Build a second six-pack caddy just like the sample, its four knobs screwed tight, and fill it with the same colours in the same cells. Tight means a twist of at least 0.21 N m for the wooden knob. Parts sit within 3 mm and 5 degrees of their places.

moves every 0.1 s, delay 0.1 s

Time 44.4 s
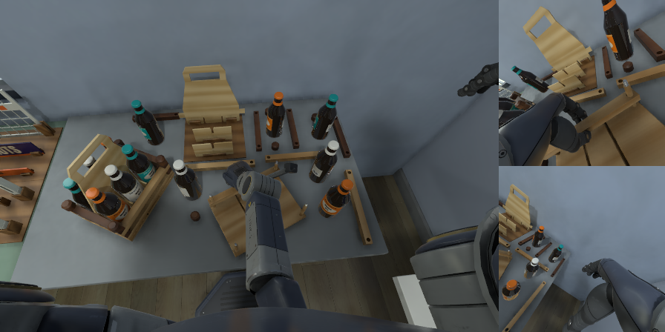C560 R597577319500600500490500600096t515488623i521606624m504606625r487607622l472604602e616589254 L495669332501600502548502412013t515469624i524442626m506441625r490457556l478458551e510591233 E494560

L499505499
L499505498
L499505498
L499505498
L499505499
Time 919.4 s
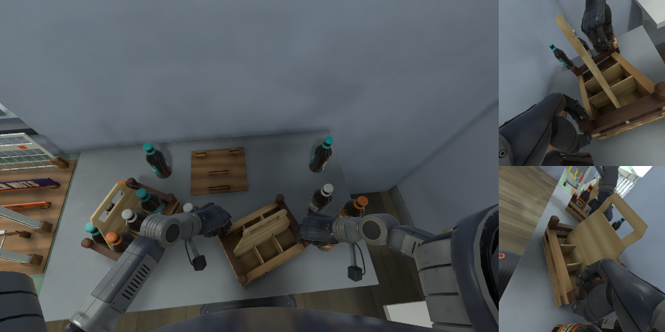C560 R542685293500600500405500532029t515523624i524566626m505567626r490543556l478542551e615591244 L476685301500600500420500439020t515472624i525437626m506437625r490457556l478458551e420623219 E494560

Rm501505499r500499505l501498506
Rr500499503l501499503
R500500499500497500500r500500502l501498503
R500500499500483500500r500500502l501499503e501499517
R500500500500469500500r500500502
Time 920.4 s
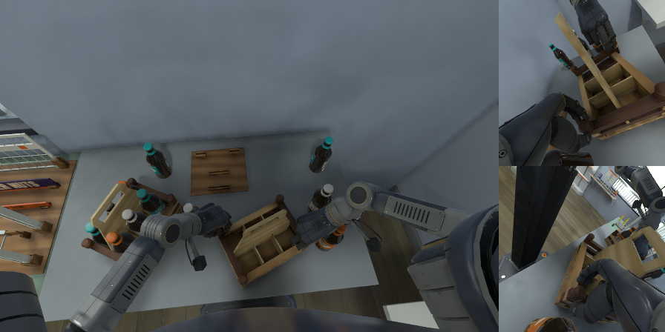C560 R542685293499600500414499450038t515520624i524573626m506574625r490540565l479539559e613592269 L476686301500600500420500439020t515472624i525437626m506438625r490457556l478458551e420623219 E494560

R500499499500461500500e484497546
R500500499500461500500e481497543
R499500499500461500500e478497541
R499499499501461500500e475497539
R499499499501464499500e475497534
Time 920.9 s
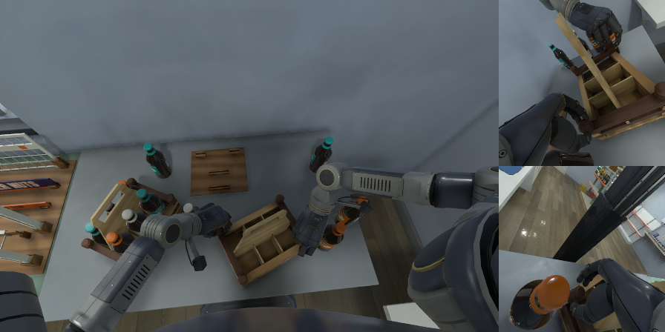C560 R542685293499600500472499404039t515520624i524573626m506574625r490540566l479539559e602590292 L476685301500600500420500439020t515472624i525437626m506438625r490457556l478458551e420622219 E494560

R499500499500478499500e484498520
R500500499
hold
hold
R500499499500500500500
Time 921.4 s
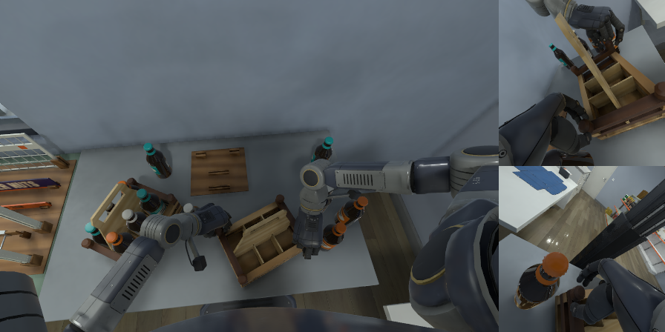C560 R542685293500600499491499400039t515520624i524573626m506574625r490540566l479539559e598590297 L476685301500600500420500439020t515472624i525437626m506438625r490457556l478458551e420622219 E494560

Rt500504500i500495500m500496500
Rt500505500m500495500
Rt500505500i500494500
Rt500504500i500494500m500495500
Rt500504500i500494500m500495500
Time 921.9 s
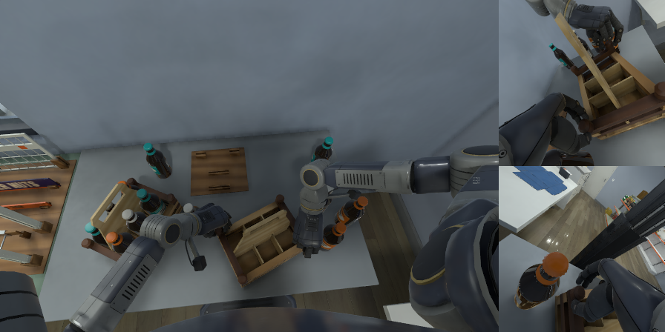C560 R543685293500600499491499400028t515525624i524567626m506569625r490540566l479539559e598590297 L476685301500600500420500439020t515472624i525437626m506438625r490457556l478458551e420622219 E494560

Rt500504500i500494500m500495500
Rt500499500i499499500m500495500
Rm500495500
Rt501509498i499495498m500498499
Rt501517496i499491498m500496498r500500497l500501498
R500500499500501500500t501517496i499491498m499496497l501500497
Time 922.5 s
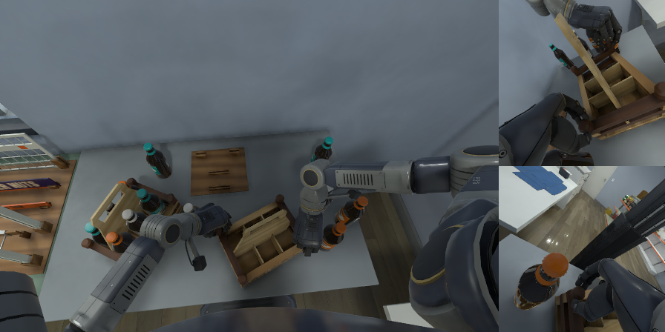C560 R543685293500600499491499400021t515527624i524563626m507563625r490540565l479539559e598590297 L476685301500600500420500439020t515472624i525437626m506438625r490457556l478458551e420622219 E494560

R500500499500507500500m499494497r500500497l501501497
R500499498500513500500r500500497l501501498
R500499498500515500500i499491497l500500498
R499499498500515500500t503515496r500500497l500500498
R499499499500516500500
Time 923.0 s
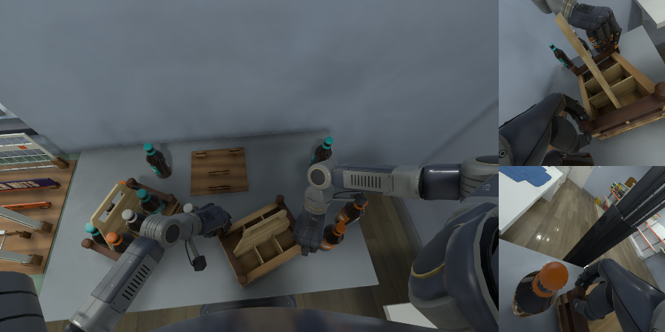C560 R543685292500600499470499405020t513528624i524562626m506563625r490540560l479540555e602591291 L476685301500600500420500439020t515472624i525437626m506438625r490457556l478458551e420622219 E494560

R500500499500516500500t504515496r500501497l500501498e510500486
R500499499501516500500e510499486
R500499499500516500500e510500485
R500500499500515500500r500501498l500501498
R500500499500515500500
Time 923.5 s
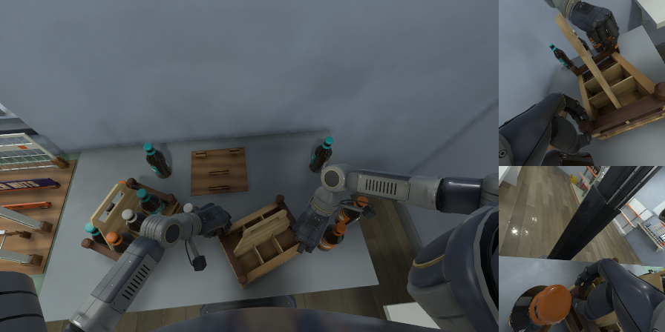C560 R543685293500600499445499417020t513528624i525562626m506563625r490541558l479541553e607591285 L476685301500600500420500439020t515472624i525437626m506438625r490457556l478458551e420622219 E494560

R500499499500516500500
R500499499500516500500
R499500499501515500500
R499500498501515500500
R500499498500516500500e506499484 Lt503489498m500503499
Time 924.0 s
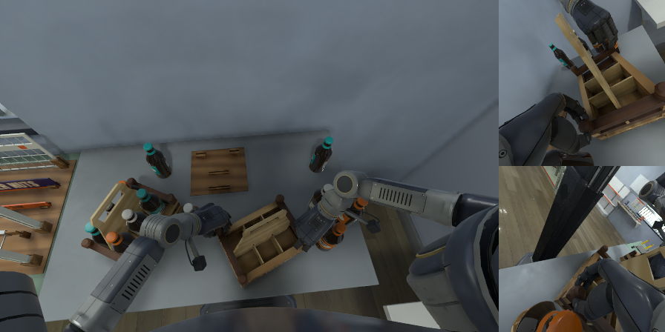C560 R542685293500600500421500438019t514528624i525562626m506563625r490542556l478541551e611592273 L476685301500600500420500439020t515472624i525437626m506438625r490457556l478458551e420622219 E494560

R500499499500516501500e506498484
R500499499500516500500t505515496m500495498r499501499
R500499499500515500500i498491497
R500499499500515500500
R500499499500516500500m500494498r500501500
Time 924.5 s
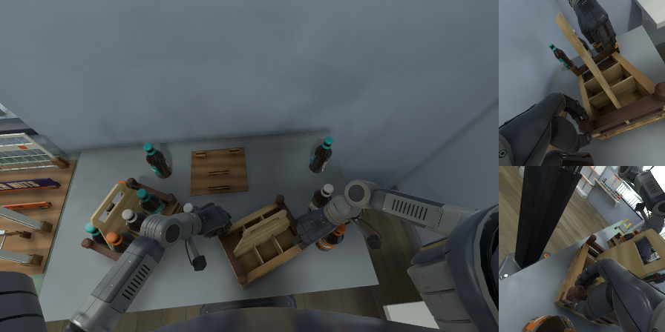C560 R543685293499600500408499462020t515528624i525563626m506563625r490543556l478542551e614592266 L476685301500600500420500439020t515472625i525437626m506438625r490457556l478458551e420623219 E494560

R499499498500516500500i498490497
R499499498500516500500t504516496i497489497
R499499498500515500500
R499499499501515500500t503514496i498490497m500495498
R499499499501516500500
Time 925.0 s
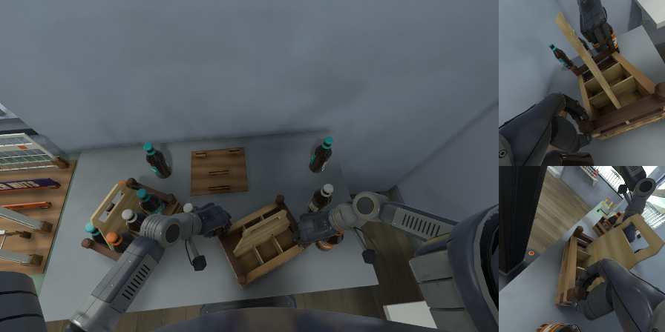C560 R542685293500600500400500491020t515528624i524563626m506562625r490543556l478542551e615592256 L476685301500600500420500439020t515472625i525438626m506438625r490457556l478458551e420623219 E494560

R499499499500516500500t503515496
R500500499500516500500i498491497e501498487
R500499499500515500500e501497488
R500499499500515500500
R499500499501515500500
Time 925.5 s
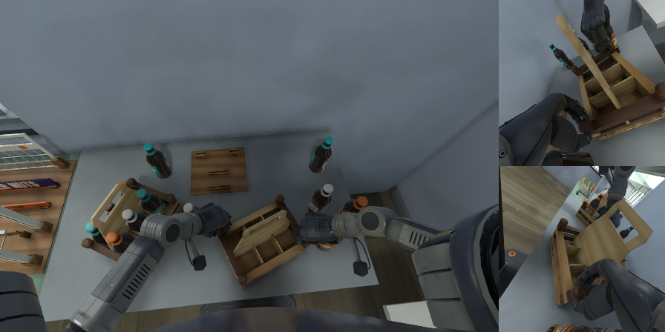C560 R542685293500600500403500523020t515528624i524563626m506563625r490543556l478542551e616591247 L476686301500600500420500439020t515472625i525438626m506438625r490457556l478458551e420623219 E494560

R499500499501509500500
hold
Rt502516496i498490497
R499499499500500500500
hold
Rt502512497i499493498m500497499
Rt501504499i500497499m500499499
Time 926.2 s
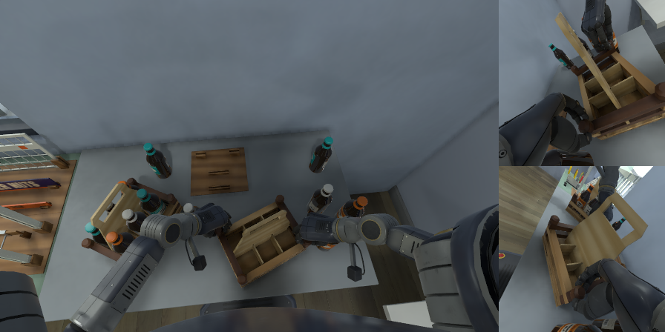C560 R542685293500600500405500531021t515527624i524563626m506563625r490543556l478542551e615591244 L476686301500600500420500439020t515472625i525438626m506438625r490457556l478458551e420623219 E494560

Rt500499500i500501500m500501500
R500500499t500498500i500502500m500502500
Rt500497500i500503500m500503500
Rt500496500i500504500m500504500
Rt500493500i500509500m500508501r500498504l500499504
Rt500496500r500499503l500499503
Rr500498507l501498506
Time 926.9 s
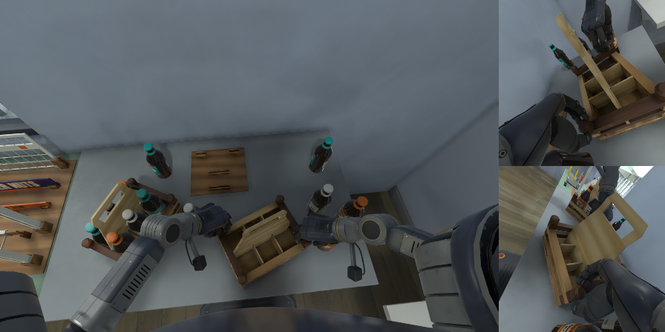C560 R542685293500600501405499531037t515520625i524572626m506571625r490542559l478541554e615591244 L476686301500600500420500439020t515472625i525438626m506438625r490457556l478458551e420623219 E494560

Rr500499504l500500503
R499499499500497500500r500500504l500500503
R499499499500483500500r500500502l500500502e502500517
R500500499500469500500i500499500m500501500r500500502
R500499499500462500500
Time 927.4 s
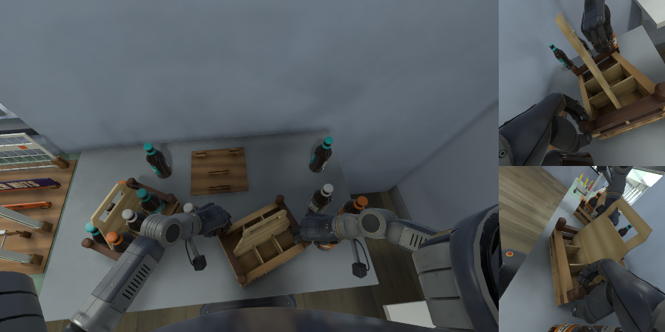C560 R542685293500600500400500507038t515520625i524574626m506573626r490541564l478540558e616591251 L476685301500600500420500439020t515472625i525438626m506438625r490457556l478458551e420623219 E494560

R500499500500461500500r500500502l501500501
R499499499500461500500r500499501
R499499499500461500500
R499499499500461500500l500499501e486499546
R499500499500461500500e483497546
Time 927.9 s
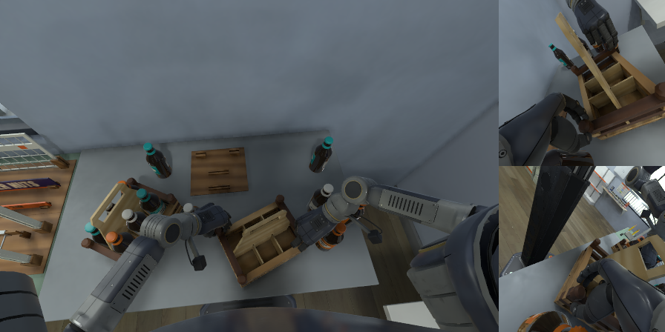C560 R542685293499600500422499437038t515520625i524573626m506573626r490540566l479539559e611592274 L476685301500600500420500439020t515472625i525438626m506438625r490457556l478458551e420623219 E494560

R500500500500461500500e480498544
R500500499500461500500e478498541
R499500499500461500500e475497539
R499500499500464499500
R500500499501478499500
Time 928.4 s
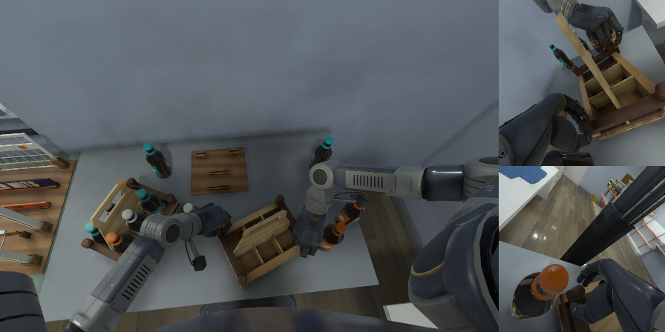C560 R542685293499600499478499402038t515520625i524573626m506573626r490540566l479539560e602590292 L476685301500600500420500439020t515472625i525438626m506438625r490457556l478458551e420623219 E494560

hold
hold
R500499499
Rt500505500i500494500m500495500
R499500499500500500500t500506500m500494500
